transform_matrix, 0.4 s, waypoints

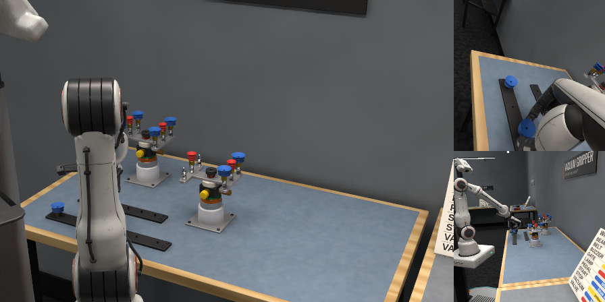R 274 426 45, 0 0 -100, 34 94 0, 15, tips 22 41 176, 21 92 177, 10 63 89, -14 60 80, -31 59 72. Camera -455 -955 917, 60 69 -41, 76 -65 1
matrix: -0.939 0.345 0.000 0.274 0.345 0.939 -0.001 0.426 0.000 -0.001 -1.000 0.045; gripper: 0.015; thumb: 0.022 0.041 0.176; index: 0.021 0.092 0.177; middle: 0.010 0.063 0.089; ring: -0.014 0.060 0.080; little: -0.031 0.059 0.072

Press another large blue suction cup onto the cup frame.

matrix: -0.939 0.344 -0.001 0.305 0.344 0.939 -0.002 0.406 0.000 -0.002 -1.000 0.182; gripper: 0.000; thumb: 0.022 0.052 0.173; index: 0.024 0.081 0.175; ring: -0.014 0.060 0.079
